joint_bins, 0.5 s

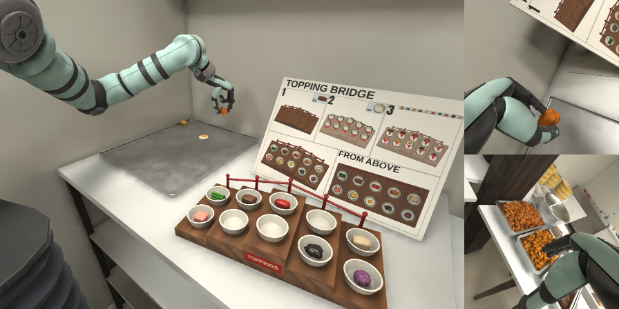R joints 79 83 -65 141 -143 94 -127, 389 -209 284, 0 0 -100, 100 0 0, 81, tips 13 -10 103, 18 89 104, 3 89 105. L joints -25 44 54 107 74 -96 42, 214 671 161, -2 2 -100, -73 -69 0, 12, tips 13 -22 104, 13 -55 105, 5 -37 60. Torso joints 326. Base. Camera 448 -19 394, -25 84 -48, 96 29 1

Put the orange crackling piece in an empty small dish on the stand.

128 128 128 128 128 128 128 255 128 128 128 128 128 128 128 128 128 136 137 111 131 158 136 81 26 128 128 128 128 128 128 128 128 128 128 128 128 128
